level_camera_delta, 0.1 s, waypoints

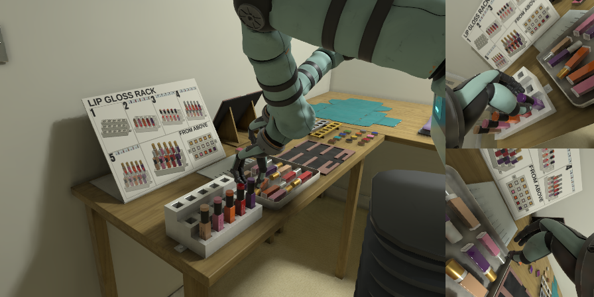R 120 373 973, 22 94 26, -77 0 64, 21, tips 13 22 105, 18 56 106, 4 57 105. L 64 366 703, 1 100 0, 85 -1 -52, 24, tips 13 -21 105, 17 -58 105, 3 -57 105. Base. Camera 466, 0 37 93, 100 0 0

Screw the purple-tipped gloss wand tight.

R501499499499499500501t500499500i500501500m500500500 L501499501500481501501t501500500i500500500m500500500 B500501500
